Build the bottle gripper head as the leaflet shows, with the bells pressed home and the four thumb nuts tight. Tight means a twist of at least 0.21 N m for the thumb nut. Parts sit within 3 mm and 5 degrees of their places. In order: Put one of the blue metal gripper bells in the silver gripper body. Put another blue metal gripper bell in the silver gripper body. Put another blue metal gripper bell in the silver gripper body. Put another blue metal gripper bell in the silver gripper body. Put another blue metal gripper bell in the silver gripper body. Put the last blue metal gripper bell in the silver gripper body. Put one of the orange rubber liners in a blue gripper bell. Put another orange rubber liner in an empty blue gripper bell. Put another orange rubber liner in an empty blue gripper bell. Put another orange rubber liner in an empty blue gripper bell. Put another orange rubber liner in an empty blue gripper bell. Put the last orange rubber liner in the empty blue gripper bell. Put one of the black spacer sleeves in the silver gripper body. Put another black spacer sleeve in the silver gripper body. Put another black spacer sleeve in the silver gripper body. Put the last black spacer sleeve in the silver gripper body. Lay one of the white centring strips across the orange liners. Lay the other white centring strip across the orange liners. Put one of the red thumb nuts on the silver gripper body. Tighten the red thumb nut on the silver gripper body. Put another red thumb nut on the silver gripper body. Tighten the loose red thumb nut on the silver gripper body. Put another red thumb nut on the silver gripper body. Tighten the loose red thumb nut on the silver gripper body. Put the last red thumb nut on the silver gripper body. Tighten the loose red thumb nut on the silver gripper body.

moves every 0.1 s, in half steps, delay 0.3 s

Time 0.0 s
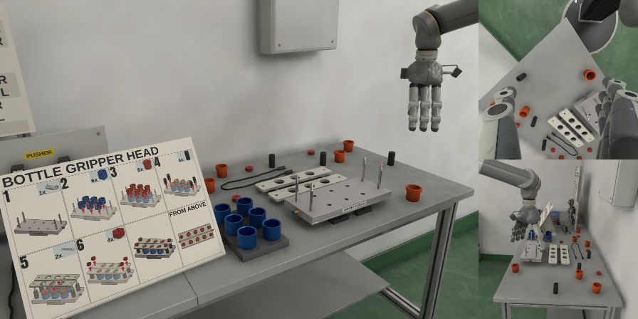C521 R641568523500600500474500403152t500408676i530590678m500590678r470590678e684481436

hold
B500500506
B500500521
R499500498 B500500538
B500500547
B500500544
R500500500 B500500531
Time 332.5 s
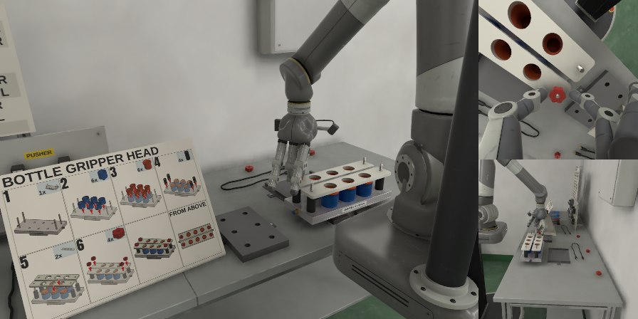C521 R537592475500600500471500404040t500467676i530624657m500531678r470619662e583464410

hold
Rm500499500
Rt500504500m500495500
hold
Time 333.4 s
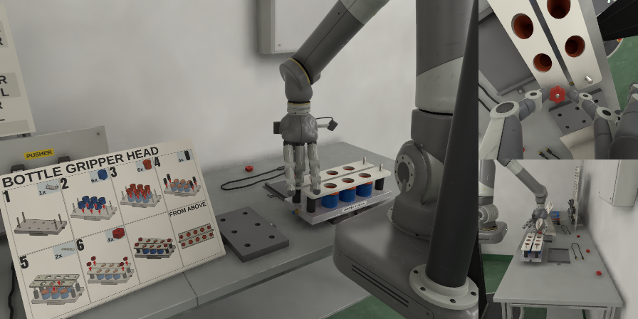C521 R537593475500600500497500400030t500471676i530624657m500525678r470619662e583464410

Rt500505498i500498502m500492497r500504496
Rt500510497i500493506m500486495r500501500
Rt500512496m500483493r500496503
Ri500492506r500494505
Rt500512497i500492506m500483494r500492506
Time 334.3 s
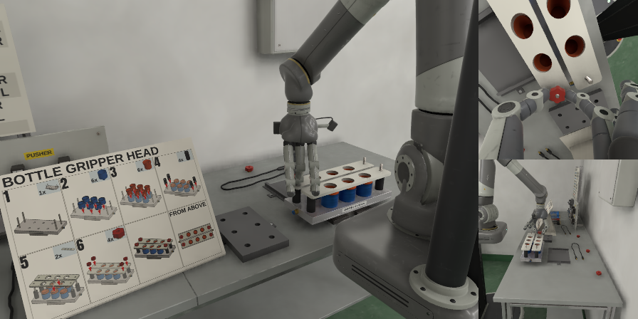C521 R537593475500600500497500400025t500473675i530612667m500522678r470610669e583464410

R500500500500536500500i500492505
R500500500500560500500i500493504r500494503
R502500501500582500500
R502500501500592500500
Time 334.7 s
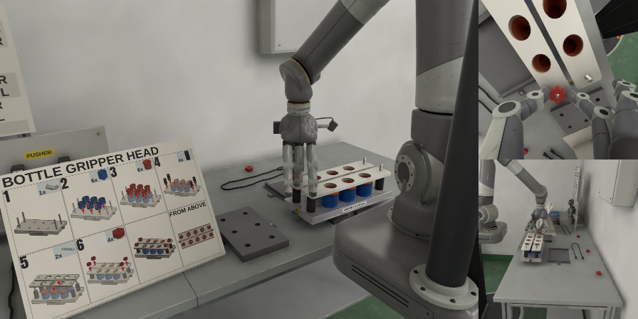C521 R537593475500600500484500401025t500473676i530602673m500522678r470602673e583464410

R502500501500594500500r500496502
R502500501500596500500
R503500500500596500500
R501498498500594500500
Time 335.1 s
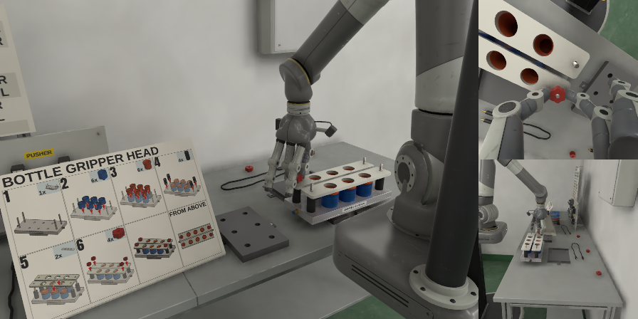C521 R537593475500600500426500432025t500474675i530598675m500522678r470598675e583464410

R501498498500594500500
R501498498500596500500
R501498498499596502500
R502500497499596502500
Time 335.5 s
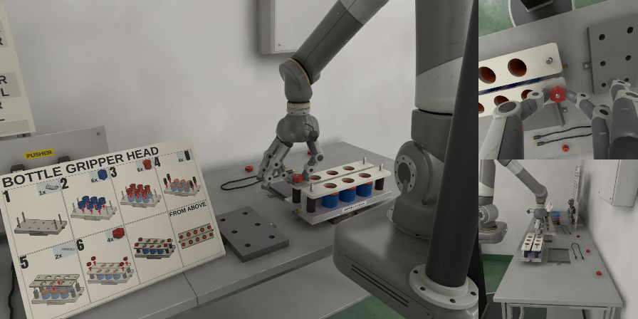C521 R537593475500600500400500499025t500474676i530598675m500522678r470596676e583464410

R501500496500594500500
R501498496498594499500
R500498497500594500500
R500500497500596500500
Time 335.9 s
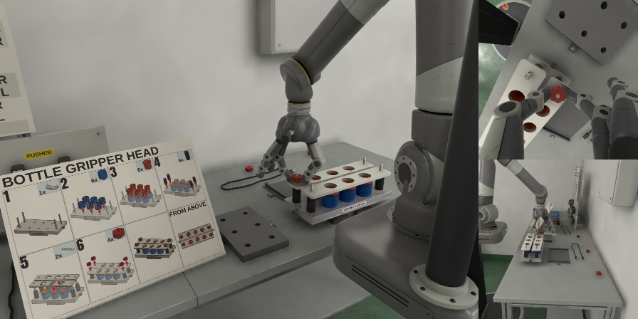C521 R538593475500600500425500566025t500474676i530598675m500523678r470596676e583464410

R500498497500596500500
R497500498500594500500
R497500498500594500500
R498500499499596502500
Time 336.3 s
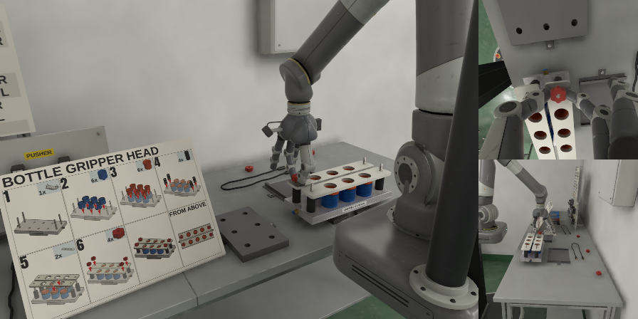C521 R538593475500600500489500599025t500474676i530598675m500523678r470596676e583464410

R498500499499596502500
R500500497500594500500
R498500499500594500500
R498500499500596500500
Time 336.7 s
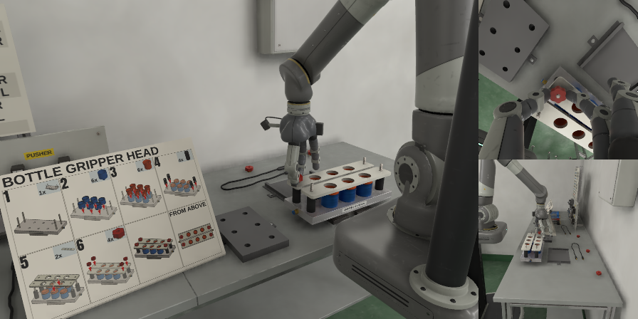C521 R538593475500600500558500581025t500474676i530598675m500523678r470596676e583464410

R500498497500596500500
R498498499500594500500
R498500499500594500500
R500500500500590500500
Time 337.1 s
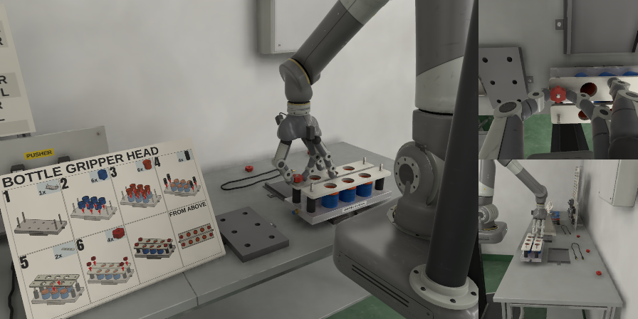C521 R538593475500600500598500521025t500474676i530598675m500523678r470596676e583464410

R500498500500574500500
R500498500500552500500
R500498500502526501500
hold
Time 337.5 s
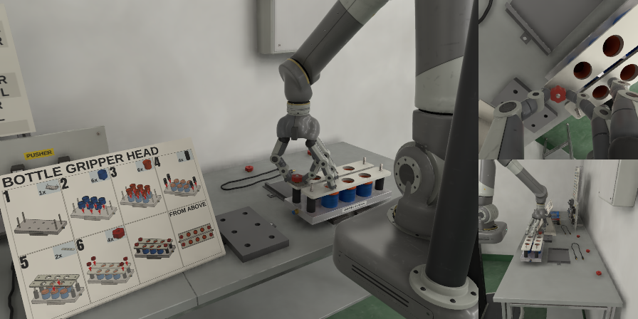C521 R538593475500600500590500457025t500474676i530598675m500523678r470596676e583464410

hold
hold
hold
hold
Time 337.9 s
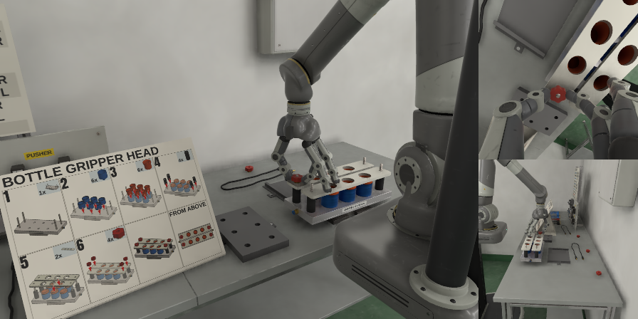C521 R538593475500600500585500447025t500474676i530598675m500523678r470596676e583464410

hold
Rt500506498m500488496
Rt500501499m500497499
Rt500499500m500501500
R500498500t500498500m500502500
Rt500497500m500503500
Rt500495500i500503498m500506500r500504498
Rt500495500i500514491m500506500r500516491
Ri500520487r500520488
Rr500519487
Ri500513491r500514490
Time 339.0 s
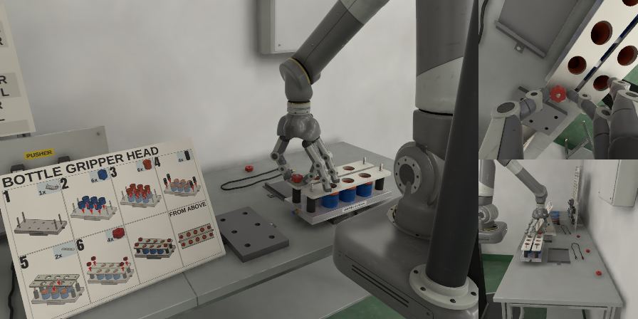C521 R538592475500600501585501447036t500469676i530600674m500528679r470598675e583464410

R500498500500494500500i500508494r500509492
R500498500500472500500i500505495r500506495
R500498500500448500500i500502498
R498498499500426500500i500502498
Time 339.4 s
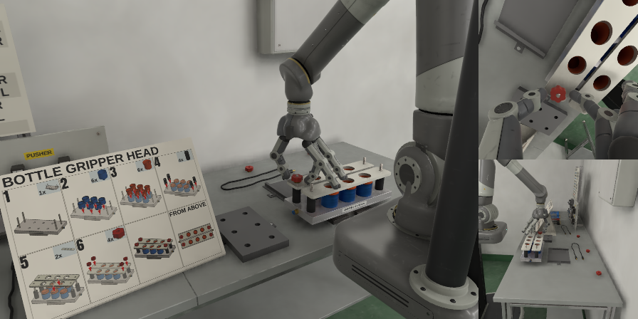C521 R538592475500600501585500448041t500467676i530620661m500531679r470620661e583464410

R498498499500412500500i500505496
R500500500500406500500
R502500501500404500500i500502498
R500500500500404500500
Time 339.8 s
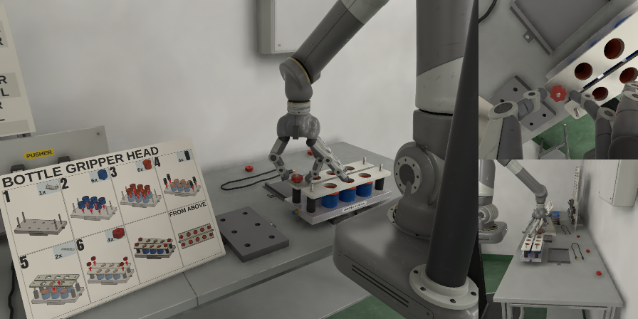C521 R537592475500600500600500490041t500467676i530621660m500531679r470625657e583464409

R500500500500404500500
R501500498500404500500
R502500501500404500500
R502498501500404500500
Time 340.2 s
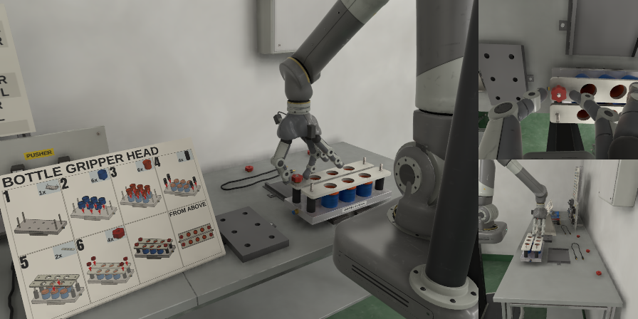C521 R537592475499600500580500560041t500467676i530624657m500531679r470625657e583464409

R500498500500406500500
R500500500500406500500
R501500498500404500500
R501500498500404500500
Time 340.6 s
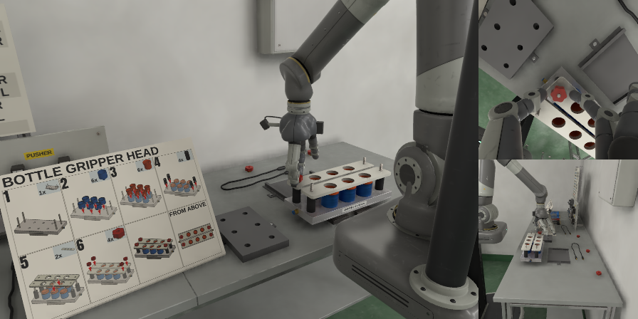C521 R538592475499600500518500598041t500467676i530624657m500531679r470625657e583464409

R500500500500404500500
R500500500500404500500
R500500500501406498500
R500500500501406498500
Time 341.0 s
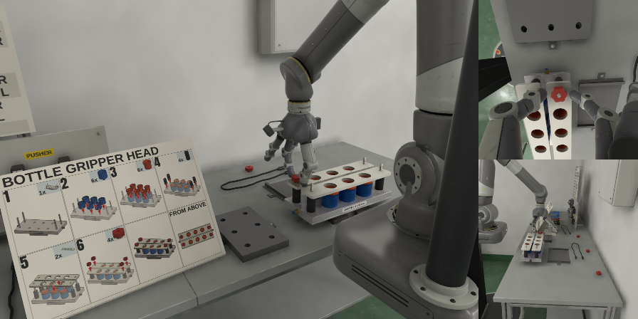C521 R538592475500600500448500585041t500467676i530624657m500531679r470625657e583464409

R500500500500404500500
R500500500500404500500
R500500500500404500500
R500500500500404500500
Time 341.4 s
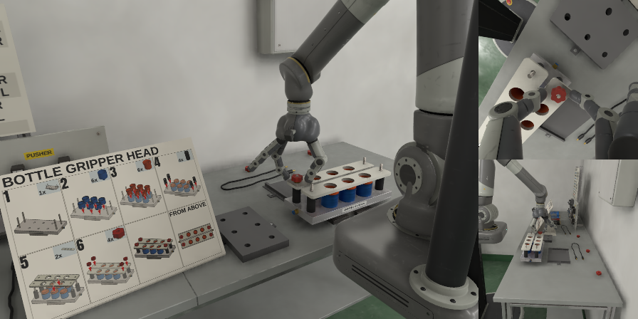C521 R538592475500600500404500528041t500467676i530624657m500531679r470625657e583464409

R500502500500406500500
R500502500500406500500
R500500500500404500500
R502500501500404500500
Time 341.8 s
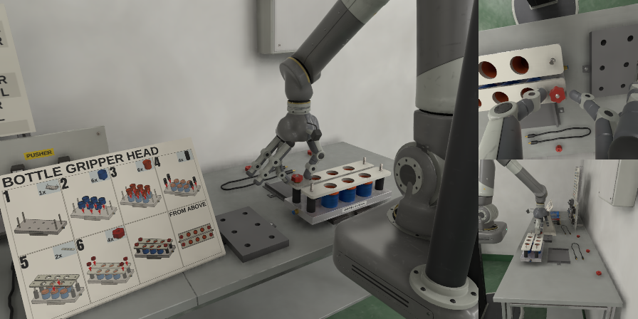C521 R537592475500600500410500456041t500467676i530624657m500531679r470625657e583464409

R502502501501406498500
R502502501501420498500
R500500500500438500500
R500500500500464500500
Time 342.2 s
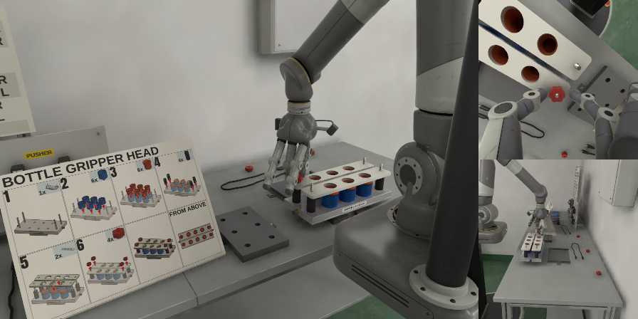C521 R538592475500600500464500407041t500467676i530624657m500531679r470625657e583464409

R500500500500488500500
hold
Rt500502500m500496500
Rt500505500m500494500
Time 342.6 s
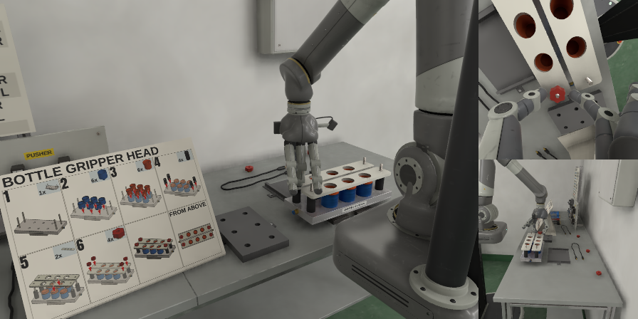C521 R538592475500600500502500400041t500467676i530624657m500531679r470625657e583464410

Rm500494500
Rt500505500m500494499
Rt500505500m500494499
Rt500501500m500494500
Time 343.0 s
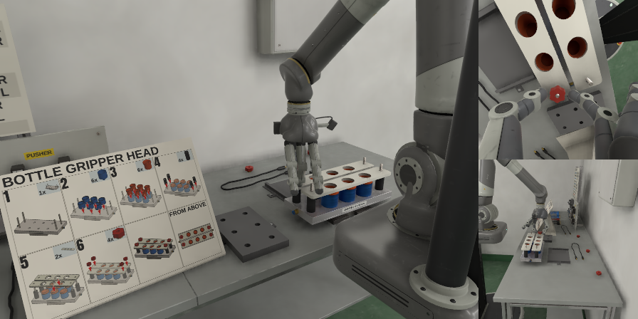C521 R538592475500600500502500400035t500469676i530624657m500527679r470625657e583464410

Rt500501499m500498499
Rt500507498i500497503m500491497r500496503
Rt500512496i500493506m500484493r500493506
Rt500514495i500493506m500480492r500493506
Ri500492506r500492506
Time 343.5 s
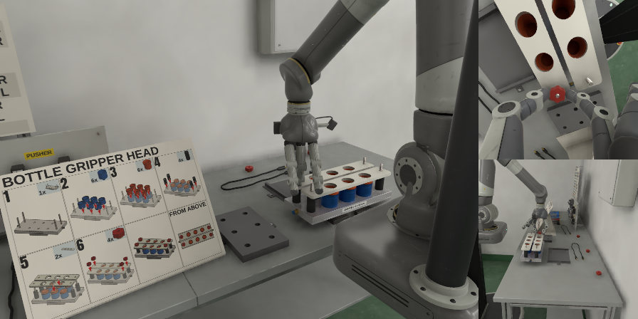C521 R538592475500600500502500400027t500472676i530624658m500523678r470624658e583464410

R501498498500502500500t500513496i500492506r500492506
R501498498500524500500i500492506r500492506
R501498498500550500500i500492505r500492505
R501498498500564500500i500492505r500492505
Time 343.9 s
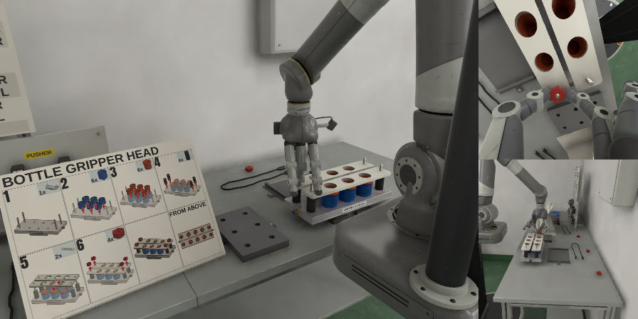C521 R538593475500600500501500400025t500473675i530614665m500522677r470614665e583464410

R498498499500568500500i500494504r500492504
R500498497500570500500i500493504r500492504
R501496498500570500500i500496502m500481493r500493504
R501496498500568500500t500514496i500498501r500493503
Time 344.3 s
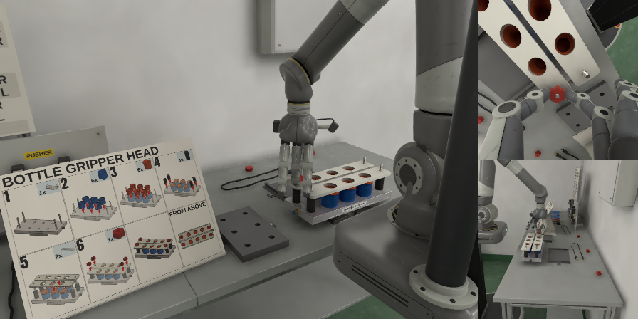C521 R537593475500600500465500406025t500473675i530606671m500522677r470606671e583464410

R501498498500566500500i500498501
R500498497500544500500
R500498497500518500500
hold
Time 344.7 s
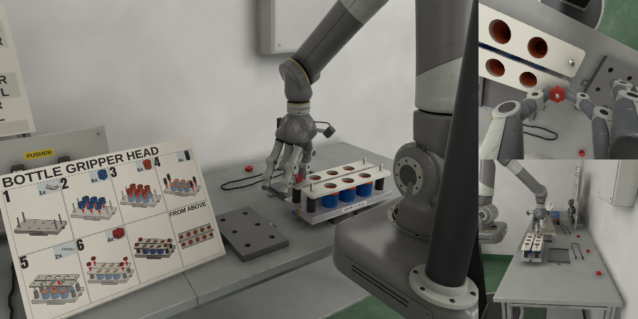C521 R537592475500600500422500437025t500473676i530601674m500522678r470596676e583464410

hold
R501498498500528500500
R501498498500558500500
R501498498500568500500
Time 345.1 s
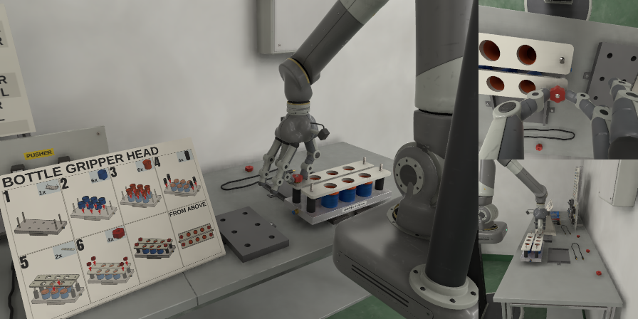C521 R537592475500600500414500449025t500473676i530599675m500522678r470595676e583464410

R501498498499564502500
R502498497499540502500
hold
hold
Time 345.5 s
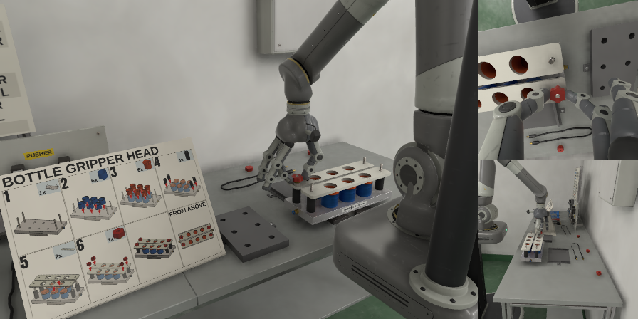C521 R537592475500600500400500492025t500474676i530599675m500522678r470595676e583464410

R501498498498528499500
R501498498498558499500
R500498497500568500500
R500498497500564500500
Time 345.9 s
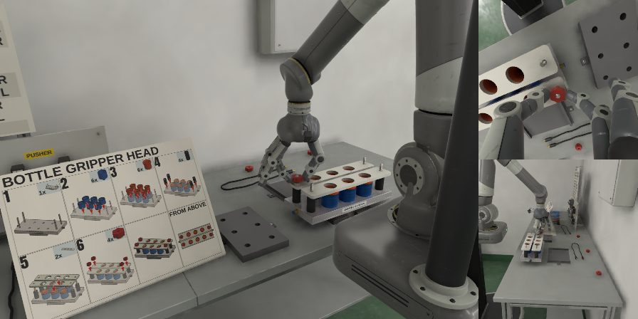C521 R538592475500600500400500501025t500474676i530599675m500523678r470595676e583464410

R500498497500540500500
hold
R500498497500502500500
hold
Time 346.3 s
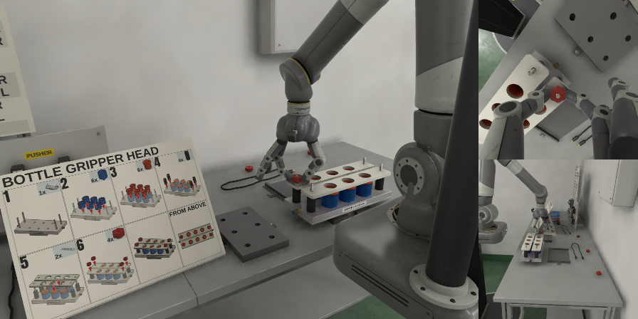C521 R538592475500600500412500547025t500474676i530599675m500522678r470595676e583464410

R500498497500502500500
R500498497500518500500
R501498498500536500500
R500498497500544500500
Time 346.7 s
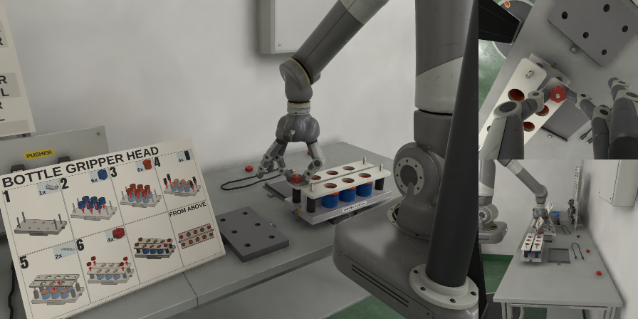C521 R538592475500600500413500549025t500474676i530599675m500522678r470595676e583464410

R500498497500544500500
R500498497498528499500
hold
R500498497500500500500
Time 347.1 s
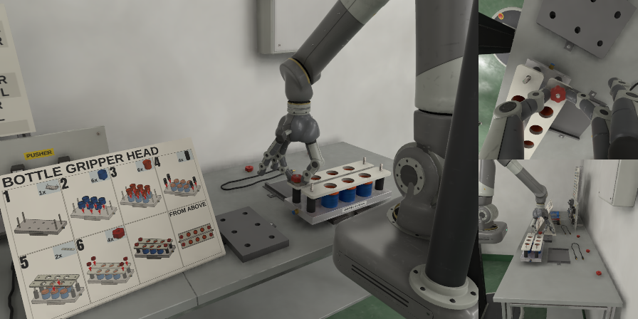C521 R538592475500600500428500570025t500474676i530599675m500523678r470595676e583464410

hold
R500498497500502500500
R500498497500518500500
R501498496500536500500
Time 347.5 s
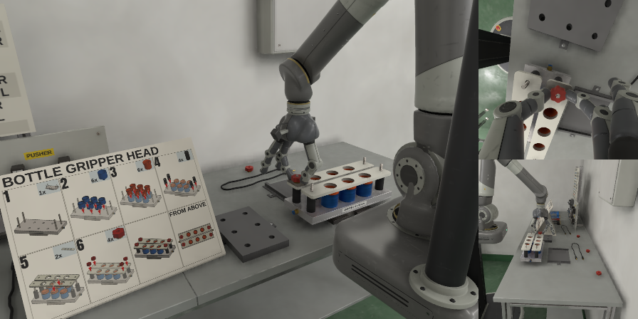C521 R538592475500600500434500575025t500474676i530599675m500523678r470595676e583464410

R500498497500544500500
R500498497498542499500
R498498499498526499500
R498498499500510500500
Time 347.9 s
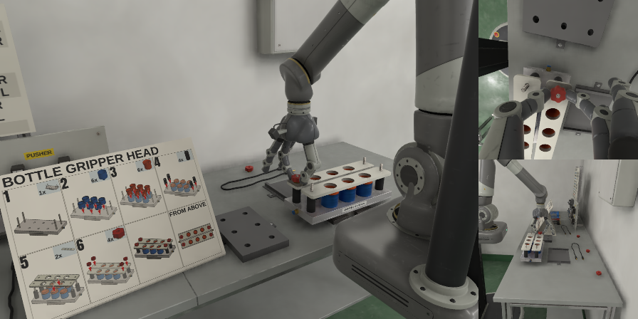C521 R538592475500600500449500586025t500475676i530599675m500523678r470595676e583464410

hold
hold
R500498500500518500500
R500498500500538500500
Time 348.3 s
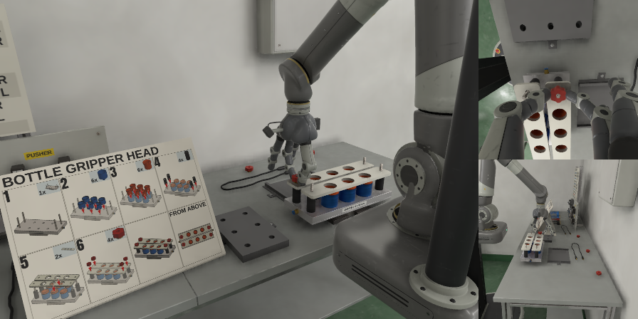C521 R538592475500600500464500593025t500475676i530599675m500523678r470595676e583464410

R498498499500546500500
R498500499499542502500
R498500499499526502500t500511496i500499500m500479492
hold
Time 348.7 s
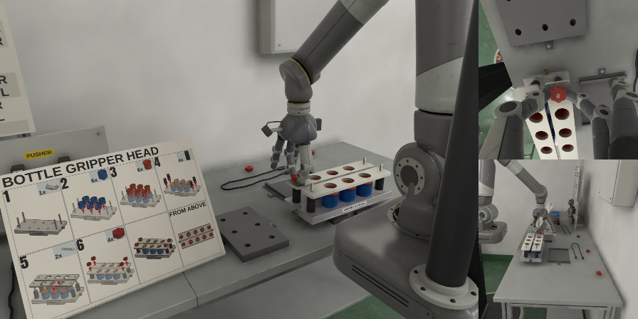C521 R538592475500600500482500598025t500475676i530599675m500523678r470595676e583464410

Ri500498500
Ri500497501
R498498499500502500500
R500500497500518500500
